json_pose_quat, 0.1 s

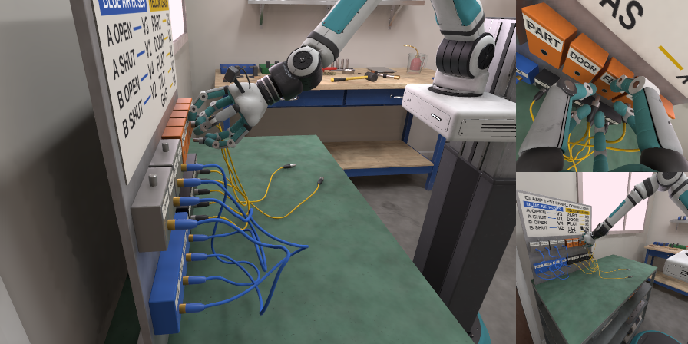R 763 308 278, 86 10 -50, -4 -96 -27, 40, tips 0 -28 147, 32 -10 147, 16 22 147, -20 20 144, -29 -4 144. Base. Camera 638 1001 520, 1 -90 -45, -100 -1 1
{"arm": {"position": [0.763, 0.308, 0.278], "rotation": [0.109, -0.861, 0.085, -0.490], "gripper": 0.040, "thumb": [0.000, -0.028, 0.147], "index": [0.032, -0.010, 0.147], "middle": [0.016, 0.022, 0.147], "ring": [-0.020, 0.020, 0.144], "little": [-0.029, -0.004, 0.144]}, "base": [0.000, 0.000, 0.000]}

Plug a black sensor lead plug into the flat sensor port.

{"arm": {"position": [0.761, 0.308, 0.272], "rotation": [0.108, -0.862, 0.082, -0.489], "gripper": 0.036, "thumb": [0.000, -0.023, 0.147], "index": [0.025, -0.008, 0.147], "middle": [0.014, 0.018, 0.146], "ring": [-0.020, 0.027, 0.146], "little": [-0.032, -0.010, 0.147]}}
